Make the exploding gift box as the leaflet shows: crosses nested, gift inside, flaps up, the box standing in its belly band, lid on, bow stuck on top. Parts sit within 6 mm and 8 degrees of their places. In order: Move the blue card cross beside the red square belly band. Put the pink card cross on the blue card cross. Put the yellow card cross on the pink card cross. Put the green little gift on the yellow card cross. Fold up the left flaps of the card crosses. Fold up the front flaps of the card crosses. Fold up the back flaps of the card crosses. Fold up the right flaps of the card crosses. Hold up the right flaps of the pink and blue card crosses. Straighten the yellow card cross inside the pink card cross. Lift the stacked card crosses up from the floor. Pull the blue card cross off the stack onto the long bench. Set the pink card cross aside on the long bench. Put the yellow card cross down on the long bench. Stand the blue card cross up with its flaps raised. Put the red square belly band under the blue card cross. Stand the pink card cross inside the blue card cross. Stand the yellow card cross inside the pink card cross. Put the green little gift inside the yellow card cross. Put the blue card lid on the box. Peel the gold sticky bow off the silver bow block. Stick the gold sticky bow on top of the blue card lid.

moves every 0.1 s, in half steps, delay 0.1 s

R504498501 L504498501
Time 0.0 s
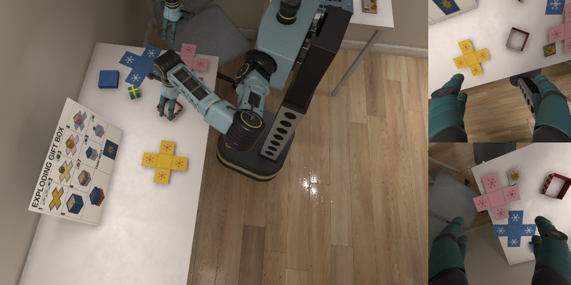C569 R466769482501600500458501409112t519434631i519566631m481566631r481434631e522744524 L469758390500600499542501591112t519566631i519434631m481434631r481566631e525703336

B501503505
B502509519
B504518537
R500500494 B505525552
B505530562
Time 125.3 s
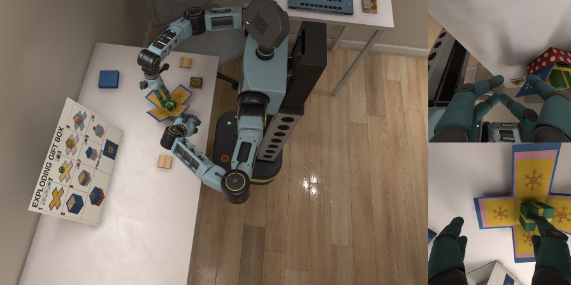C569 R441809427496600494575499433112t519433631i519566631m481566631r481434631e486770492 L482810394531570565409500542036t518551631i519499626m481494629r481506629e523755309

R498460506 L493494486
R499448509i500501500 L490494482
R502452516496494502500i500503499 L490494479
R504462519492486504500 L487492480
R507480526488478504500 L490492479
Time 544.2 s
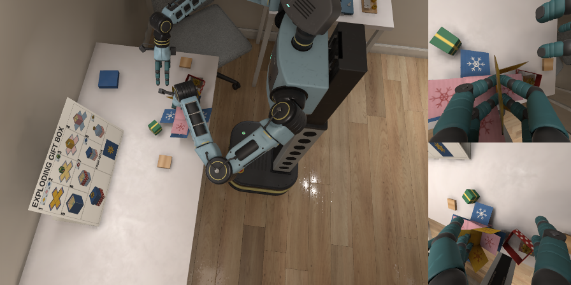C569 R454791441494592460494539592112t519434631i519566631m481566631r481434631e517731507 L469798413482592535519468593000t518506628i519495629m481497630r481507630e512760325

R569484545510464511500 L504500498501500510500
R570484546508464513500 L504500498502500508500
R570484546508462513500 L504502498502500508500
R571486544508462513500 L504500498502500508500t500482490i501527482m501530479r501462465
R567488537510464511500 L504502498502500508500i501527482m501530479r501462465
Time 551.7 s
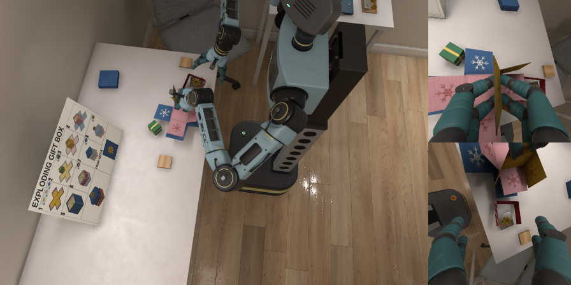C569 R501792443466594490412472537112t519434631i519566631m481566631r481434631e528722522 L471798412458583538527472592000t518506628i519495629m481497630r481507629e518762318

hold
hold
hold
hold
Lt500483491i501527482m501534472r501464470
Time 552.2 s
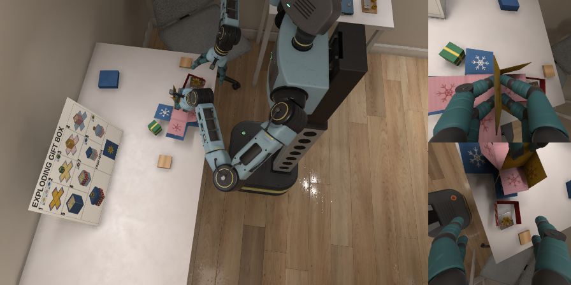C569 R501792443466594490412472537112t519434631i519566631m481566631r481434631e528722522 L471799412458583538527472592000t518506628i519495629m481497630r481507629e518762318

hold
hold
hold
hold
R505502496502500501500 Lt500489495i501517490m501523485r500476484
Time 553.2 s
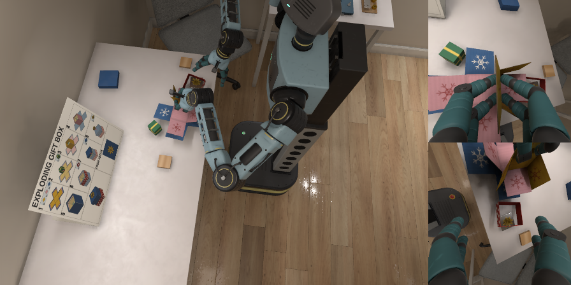C569 R503793440464593493412469536112t519434631i519566631m481566631r481434631e525722519 L471798412458583538527472592001t518509629i519492629m481493631r481510630e518762318

R521510471510496507500 L497456491t500533502i500467502m500464500r500532501
R520510470510496507500 L494442487t500538501i500461501m500461500r500538501
R520508470508496505500 L493438486t500534500i500460500m500461499r500536500
R519506472508496505500 L490442486499496497500t500522500m500473499r500527499
R519508472508496505500 L485456490497488491500t500513499r500516499
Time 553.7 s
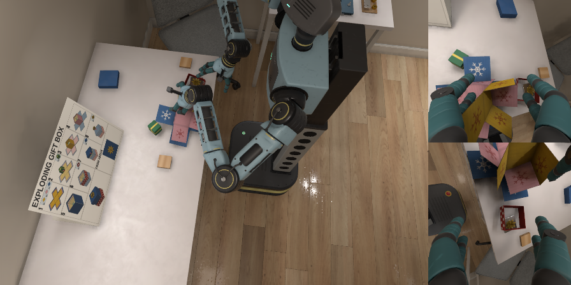C569 R506795434461592498412463531112t519434631i519566631m481566631r481434631e518723509 L469789409458583538527471592096t518557632i519445632m481444632r481555632e517758317

R518508473510498507500 L480470494497478483500i500493499
R519510474510498507500 L476484496497470479500m500498500r500503500
R519510474510496507500 L473490497496468476500
R520510473508496505500 L472494496496468476500
R519510472508496505500e483502441 L472494496495468478500
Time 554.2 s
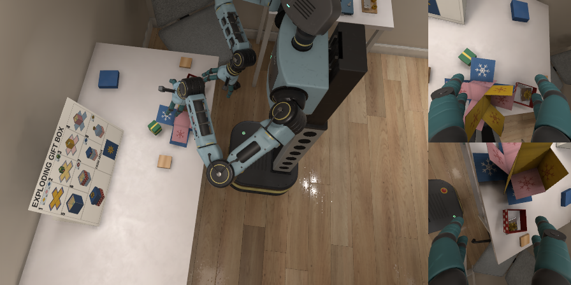C569 R510797429457590504413457526112t519434631i519566631m481566631r481434631e513724497 L464784408464588529507471595112t518566631i519434631m481434631r481566631e512756321

R520508470508496505500 L472496496495466478500
R518508469508496505500 L473496497495466478500
R517510470510496507500 L473498497496466476500
R516512472508496505500 L473498497496468476500
R513514473507498504500 L472498499496468476500
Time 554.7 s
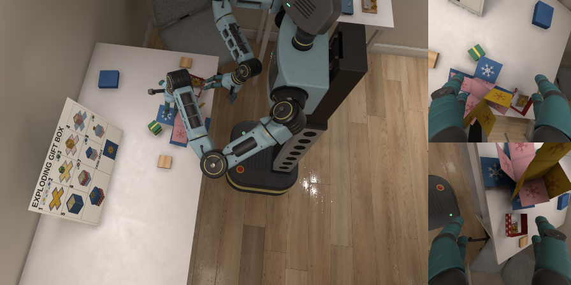C569 R513799423453588509415452521112t519434631i519566631m481566631r481434631e510725485 L458784406474594520480475595112t518566631i519434631m481434631r481566631e507755329

R510514473 L471496497495468478500
R505516474 L472496499495468478500
R502518475 L472496499495468478500
R499520476 L471500500497466479500
R499522476 L470504502497464483500
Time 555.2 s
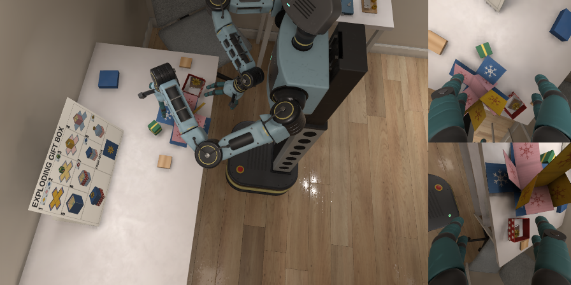C569 R514802417452587511415451519112t519434631i519566631m481566631r481434631e509729476 L452784405487598512455483588112t518566631i519434631m481434631r481566631e502753337

R498522477 L473512504496462488500
R498522477 L476518508497462491500
R496520476 L477522509497460493500
R496520476 L475526510496460495500
R496522476 L477528509496460495500
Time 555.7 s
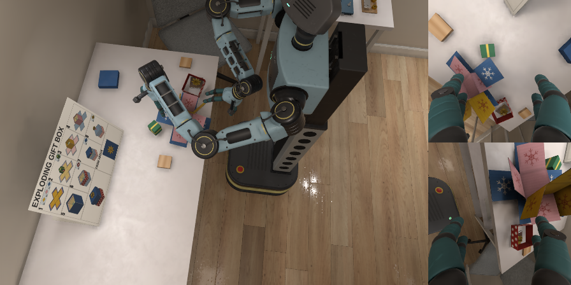C569 R513807412452587511415451519112t519434631i519566631m481566631r481434631e509732471 L446787406494599508432490573112t518566631i519434631m481434631r481566631e499751345

R496522476 L478528512496460495500
R496522476 L479526510496460495500
R496522476e504508472 L479526510496460495500
R496522476 L477524509496460495500
R496522476 L476524511496460495500
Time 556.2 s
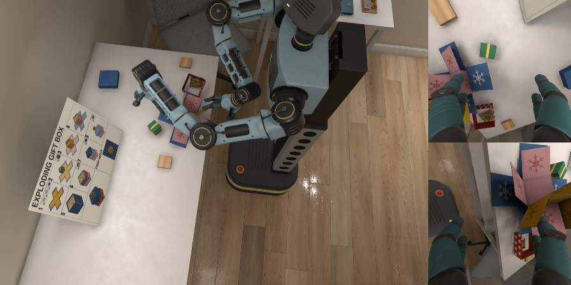C569 R511812407452587511415451519112t519434631i519566631m481566631r481434631e510735466 L441793408497600503414496550112t518566631i519434631m481434631r481566631e498751352

R498520477 L476524511496460495500
R498520477 L479526510495462497500
R498520477 L483532508497468498500
R496520476e507528486 L491540506498478499500
R498518477e508534491 L498548503
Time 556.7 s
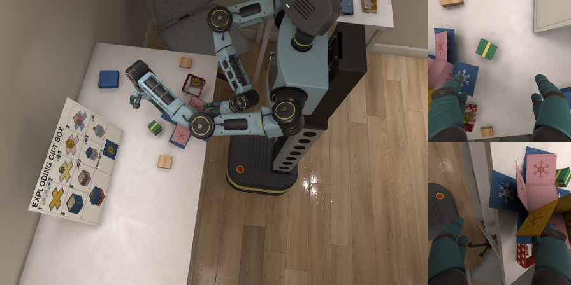C569 R511816402452587511415451519112t519434631i519566631m481566631r481434631e511738461 L436799409500600500403500526112t518566631i519434631m481434631r481566631e497750362

R496516481 L503550499500494500500
R497512486e508530498 L506540499
R499510490 L506530502
Re505522503 L506518502
Ri500499500
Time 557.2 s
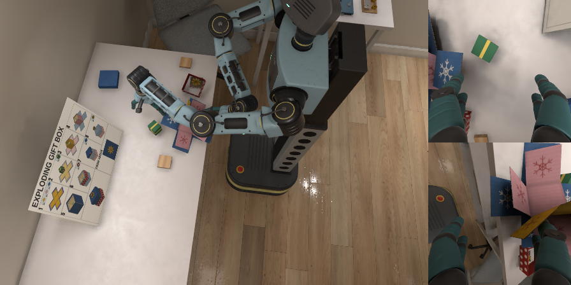C569 R510819398452587511415451519112t519434631i519567631m481566631r481434631e513744460 L436808409501600500402501522112t518566631i519434631m481434631r481566631e498752364

hold
hold
hold
hold
hold
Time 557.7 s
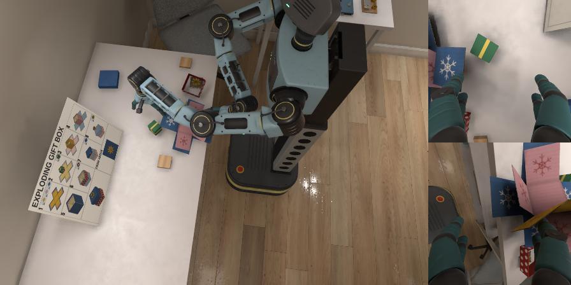C569 R510819398452587510415451519112t519434631i519566631m481566631r481434631e513745460 L437809410501600500402500522112t518566631i519434631m481434631r481566631e499752364

hold
hold
hold
hold
hold
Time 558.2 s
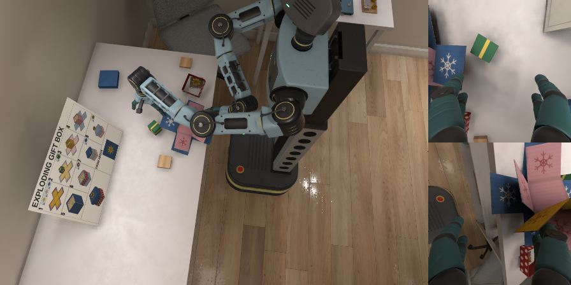C569 R510819398452587510415451519112t519434631i519566631m481566631r481434631e513745460 L437809410501600500402500522112t518566631i519434631m481434631r481566631e499752364

hold
hold
hold
hold
hold
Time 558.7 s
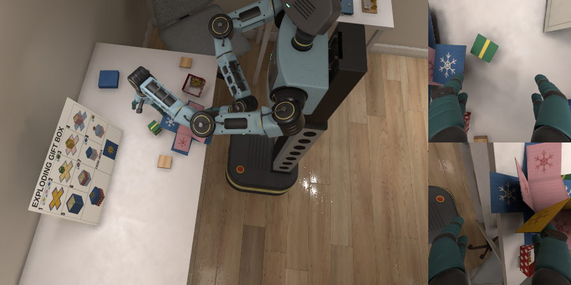C569 R510819398452587510415451519112t519434631i519566631m481566631r481434631e513745460 L437809410501600500402500522112t518566631i519434631m481434631r481566631e499752364

hold
hold
hold
hold
R503500502502500501500 L506498499
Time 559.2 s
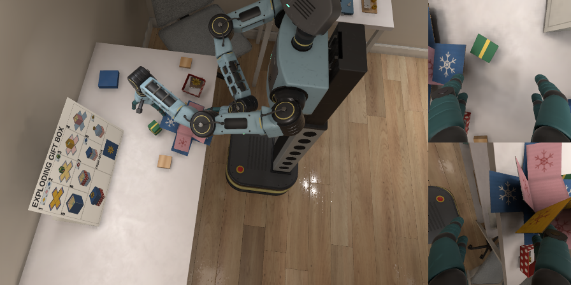C569 R510819398452587510415451519112t519434631i519566631m481566631r481434631e513745460 L437809410501600500402500522112t518566631i519434631m481434631r481566631e499752364

R507500504 L509500497499502502500
R511500505500502500500 L513500494
R513500506500504500500 L517500492500504500500
R516500508 L518500490500504500500
R516502508500504500500 L518500490500504500500
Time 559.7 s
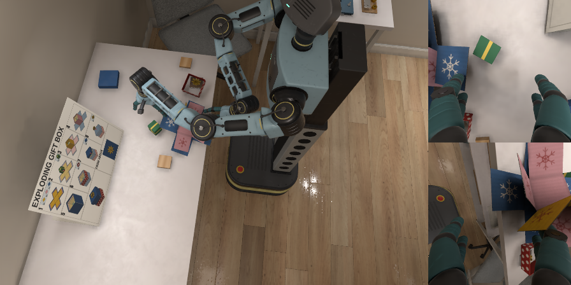C569 R511820399452587511416450520112t519434631i519566631m481566631r481434631e513746460 L438809408500600500403500523112t518566631i519434631m481434631r481566631e499754362

R518502509500504500500 L518502490500504500500
R516502508500504500500 L519502489500504500500
R515502510500504500500 L520502492500504500500
R513504509500504500500 L518502490500504500500
R512506508500504500500 L519504493500506500500
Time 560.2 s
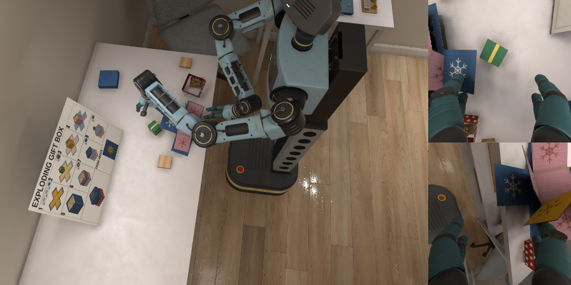C569 R514820400452587512416450522112t519434631i519566631m481566631r481434631e513747460 L442810406500600500404500526112t518566631i519434631m481434631r481566631e500756356

R512506508500506500500 L517506492
R510506507 L516508494499504497500
R509506508500504500500 L513508494498504499500
R509506508 L512508496
R509506508500502500500 L511508498500502500500
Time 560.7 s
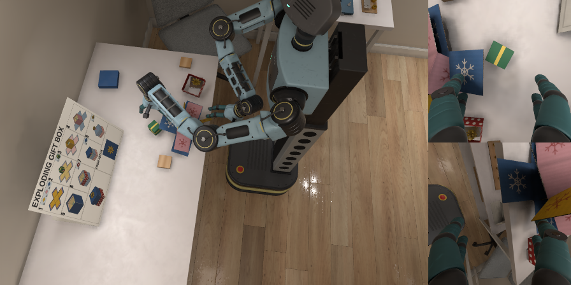C569 R516822402453587514417451525112t519434631i519566631m481566631r481434631e514748460 L444811405500600500404500529112t518566631i519434631m481434631r481566631e501758353

R510506507 L513508499
R507508507 L513510499
R505510508 L512512500e507514500
R500512507 L509514501
R500512507 L506514502
